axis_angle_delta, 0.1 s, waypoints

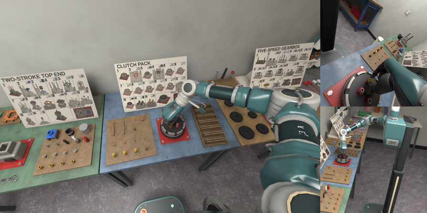R 466 -141 905, 1 -1 -100, -33 94 -1, 2, tips 15 34 125, 16 58 126, 6 43 74, -10 40 66, -22 39 59. Base. Head -11 53. Camera 127 -19 1528, 59 -11 -80, -19 -98 0

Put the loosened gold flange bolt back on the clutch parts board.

position: -0.1 0.0 0.1; rotation: 0.04 0.38 0.92 0.8; gripper: 0.0; thumb: 0.1 0.8 -0.2; index: 0.1 -0.7 -0.2; middle: 0.0 0.0 -0.4; ring: 0.0 0.0 -0.4; little: 0.1 0.0 -0.3
base: 0.0 0.0 0.0
head: -0.6 -0.4
